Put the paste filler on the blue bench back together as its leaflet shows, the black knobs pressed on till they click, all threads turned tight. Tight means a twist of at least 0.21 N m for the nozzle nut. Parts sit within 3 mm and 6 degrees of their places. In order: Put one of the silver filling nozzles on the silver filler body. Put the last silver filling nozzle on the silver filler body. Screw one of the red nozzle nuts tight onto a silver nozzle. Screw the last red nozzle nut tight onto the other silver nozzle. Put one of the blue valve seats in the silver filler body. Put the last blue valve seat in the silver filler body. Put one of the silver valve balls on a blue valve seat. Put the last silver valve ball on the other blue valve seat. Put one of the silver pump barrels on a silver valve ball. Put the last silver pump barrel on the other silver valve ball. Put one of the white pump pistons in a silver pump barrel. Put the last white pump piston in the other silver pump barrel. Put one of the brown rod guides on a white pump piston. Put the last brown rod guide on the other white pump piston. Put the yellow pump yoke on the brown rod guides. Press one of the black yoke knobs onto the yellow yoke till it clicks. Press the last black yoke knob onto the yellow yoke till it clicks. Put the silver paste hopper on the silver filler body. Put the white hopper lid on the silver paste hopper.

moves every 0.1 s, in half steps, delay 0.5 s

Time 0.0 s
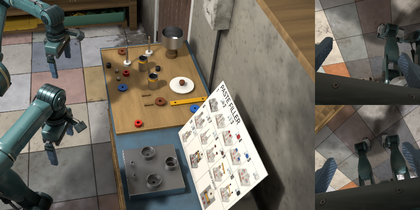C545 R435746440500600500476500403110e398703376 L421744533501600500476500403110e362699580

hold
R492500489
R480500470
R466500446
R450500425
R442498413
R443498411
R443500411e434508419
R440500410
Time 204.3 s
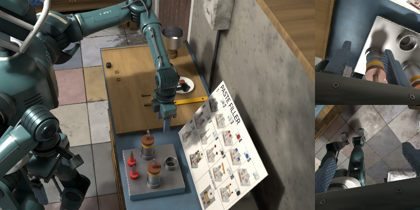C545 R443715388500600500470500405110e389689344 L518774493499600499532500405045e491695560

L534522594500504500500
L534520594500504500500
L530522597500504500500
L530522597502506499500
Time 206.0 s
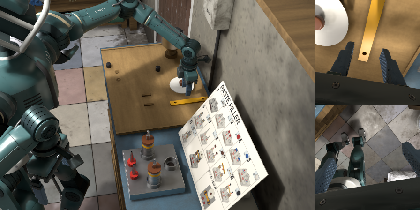C545 R443715388500600500470500405110e389689344 L541791554500600500522500402044e478705581

L502540499
L500522500
L500508500
hold
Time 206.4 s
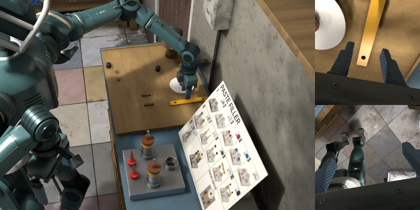C545 R443715388500600500470500405110e389689344 L541799553500600500522500402044e480710578

hold
L500500500500500500460
L500498500500500500460
L500498500500500500460
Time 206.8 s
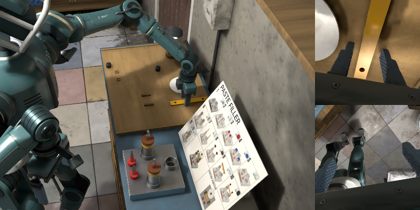C545 R443715388500600500470500405110e389689344 L541806553500600500522500402044e481712576

L500500500500500500467
hold
hold
L500498500
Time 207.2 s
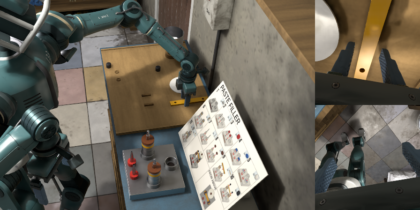C545 R443715388500600500470500405110e389689344 L541806553500600500522500402033e481712576

L500478500
L499454498500502500500e494472512
L494426492500504500500
L492432489500506500500
L495464494
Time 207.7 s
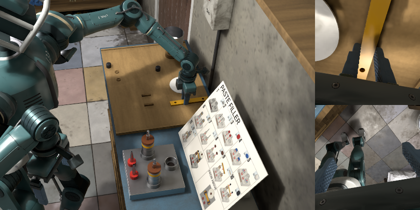C545 R443715388500600500470500405110e389689344 L541806553500600500522500402023e481712577

hold
hold
L501488502
L502476506500498500540
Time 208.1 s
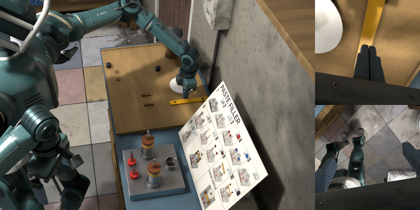C545 R443715388500600500470500405110e389689344 L541795552500600500520500402000e479706580

L504488509500498500540
L505510511500498500540
L503514508500498500536
hold
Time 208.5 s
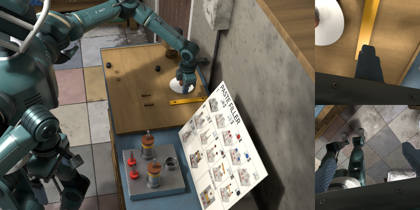C545 R443715388500600500470500405110e389689344 L540793552500600500519500402000e478705581

hold
hold
hold
hold
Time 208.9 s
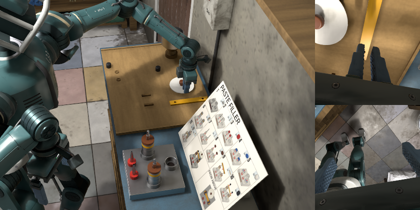C545 R443715388500600500470500405110e389689344 L541791554500600500520500402021e478706581

L500516500
L502534499
L502550499
L500556500
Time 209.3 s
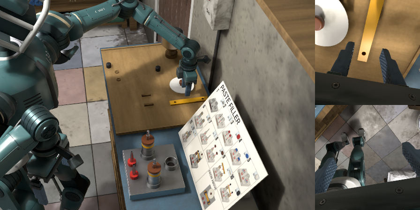C545 R443715388500600500470500405110e389689344 L541792554500600500520500402044e478706581

L500552500
L500540500
L500522500
hold
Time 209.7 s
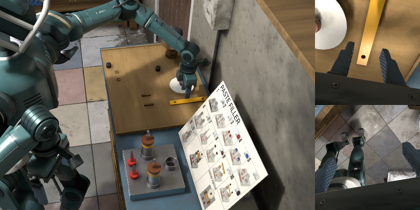C545 R443715388500600500470500405110e389689344 L541798553500600500520500402044e480708579

hold
hold
L500500500500500500460
L500500500500500500460
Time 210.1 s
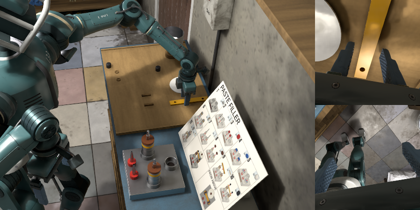C545 R443715388500600500470500405110e389689344 L541807553500600500520500402044e481712577

L500500500500500500460
hold
hold
hold
L500486500
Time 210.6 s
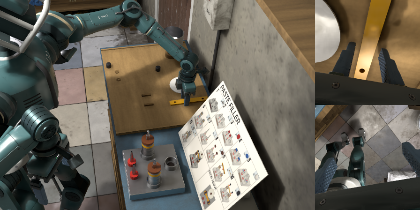C545 R443715388500600500470500405110e389689344 L541807553500600500520500402031e481712577

L499464498500502500500e493476510
L494436492500504500500
L485410483500510500500
L470406470500518500500
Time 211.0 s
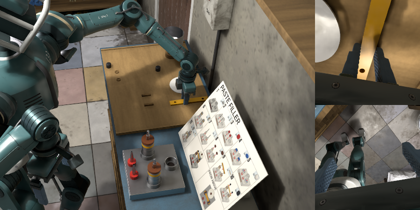C545 R443715388500600500470500405110e389689344 L541807553500600500520500402023e481712577

L456416450498530501500
L443436432500538503500
L437452420500546503500e492480506
L438464411500550500500e504480495
